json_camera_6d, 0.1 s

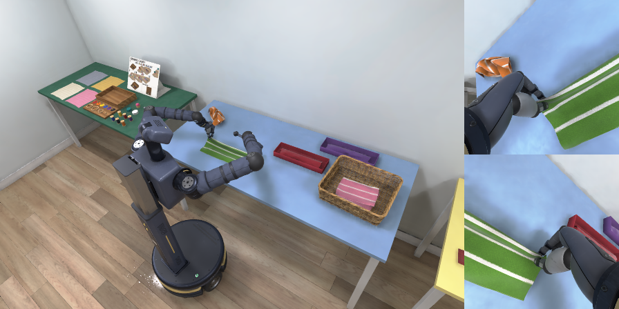R 135 5 1838, -4 81 58, 61 -44 66, 0, tips 15 37 125, 17 51 126, 7 45 62, -10 43 56, -22 42 51. L -153 -122 2015, 0 84 54, -61 43 -67, 0, tips 14 -40 125, 16 -54 126, 7 -45 63, -10 -43 56, -22 -42 51. Base. Camera 1336, -10 -72 -69
{"right": {"position": [0.135, 0.005, 1.838], "rotation": [-0.793, -0.384, 0.473, 0.608, -0.441, 0.660], "gripper": 0.000, "thumb": [0.015, 0.037, 0.125], "index": [0.017, 0.051, 0.126], "middle": [0.007, 0.045, 0.062], "ring": [-0.010, 0.043, 0.056], "little": [-0.022, 0.042, 0.051]}, "left": {"position": [-0.153, -0.122, 2.015], "rotation": [0.794, 0.328, -0.511, -0.608, 0.434, -0.665], "gripper": 0.000, "thumb": [0.014, -0.040, 0.125], "index": [0.016, -0.054, 0.126], "middle": [0.007, -0.045, 0.063], "ring": [-0.010, -0.043, 0.056], "little": [-0.022, -0.042, 0.051]}, "base": [0.000, 0.000, 0.000]}

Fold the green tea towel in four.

{"right": {"position": [0.150, -0.002, 1.857], "rotation": [-0.792, -0.384, 0.474, 0.607, -0.418, 0.676], "gripper": 0.000, "thumb": [0.016, 0.049, 0.121], "index": [0.019, 0.039, 0.121], "middle": [0.007, 0.045, 0.063], "ring": [-0.010, 0.043, 0.056], "little": [-0.022, 0.042, 0.051]}, "left": {"position": [-0.139, -0.130, 2.034], "rotation": [0.794, 0.323, -0.515, -0.608, 0.410, -0.680], "gripper": 0.000, "thumb": [0.016, -0.053, 0.120], "index": [0.018, -0.041, 0.121], "middle": [0.007, -0.045, 0.063], "ring": [-0.010, -0.043, 0.056], "little": [-0.021, -0.041, 0.051]}, "base": [0.000, 0.000, 0.000]}
